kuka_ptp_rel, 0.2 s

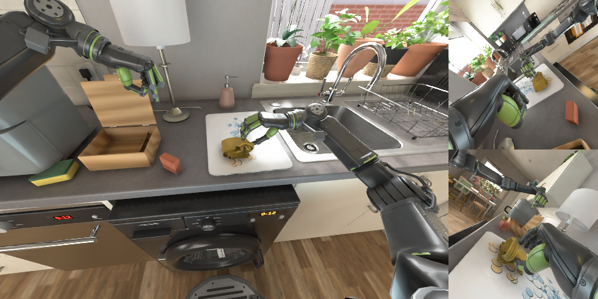R joints 59 46 -45 81 137 -70 -68, 506 -139 62, 2 67 -74, 2 74 67, 33, tips 15 23 124, 21 71 125, 4 70 125, -13 71 121, -28 73 109. L joints 111 37 -88 62 143 -83 -56, 526 138 213, 0 -26 -96, -1 96 -26, 0, tips 21 -44 80, 17 -48 125, 6 -44 74, -10 -40 66, -22 -39 60. Torso joints 320. Base. Head -6 42. Camera 106 -9 386, 74 -8 -67, -11 -99 0

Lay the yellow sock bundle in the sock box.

R: PTP_REL {A1 0.03, A2 0.72, A3 0.54, A4 -0.41, A5 0.49, A6 -1.09, A7 -0.16}
R: GRIP(33.3)
